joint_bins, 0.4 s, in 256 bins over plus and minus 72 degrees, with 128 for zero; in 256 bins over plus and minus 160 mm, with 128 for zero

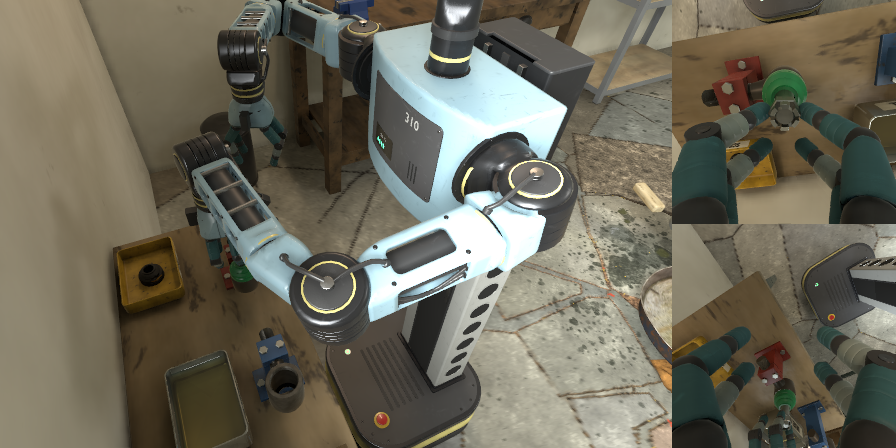R joints 88 78 -76 143 -81 97 95, 309 -238 226, 0 1 -100, -87 50 1, 56, tips 19 -36 131, 19 36 131, -19 37 131, -19 -36 131. L joints 77 5 -80 85 -103 97 158, 430 -61 155, 0 0 -100, 17 98 0, 22, tips 19 19 132, 19 -19 131, -19 -19 131, -19 18 131. Torso joints 731. Base. Camera 457 494 778, -28 -63 -72, -91 41 0

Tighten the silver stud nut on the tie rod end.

128 128 128 128 128 128 128 128 128 128 128 128 128 128 128 128 128 128 128 128 128 128 128 128 128 128 128 7 128 114 121 128 150 118 128 149 119 128 107 119 128 128 128 128
